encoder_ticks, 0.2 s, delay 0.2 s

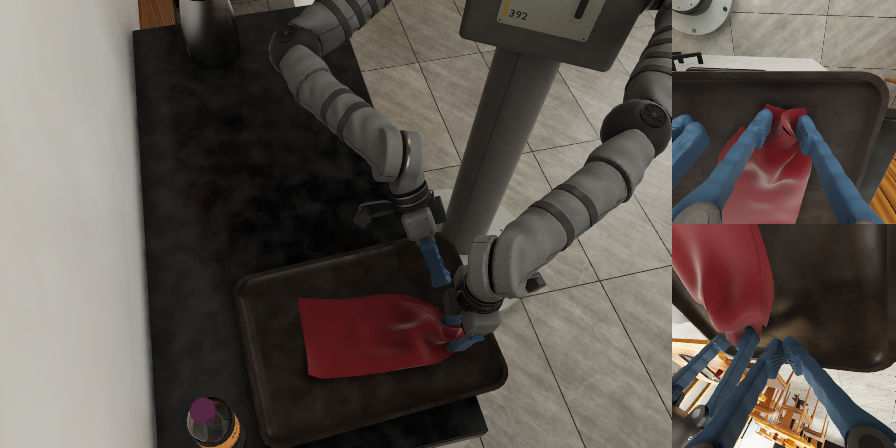R joints 69 35 -71 96 -125 75 102, 617 -46 946, 29 49 -82, -84 -28 -46, 0. L joints 84 -6 -81 26 -131 105 114, 699 4 924, 1 -6 -100, 90 43 -2, 30. Camera 1115 -63 1865, -50 -18 -85, -34 94 0
2833,2449,1242,3139,621,2897,3205,0,3007,1975,1123,2344,556,3240,3347,30

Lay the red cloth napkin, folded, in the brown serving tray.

2890,2385,1246,2975,699,3021,3229,0,2967,2065,1214,2421,632,3199,3336,31
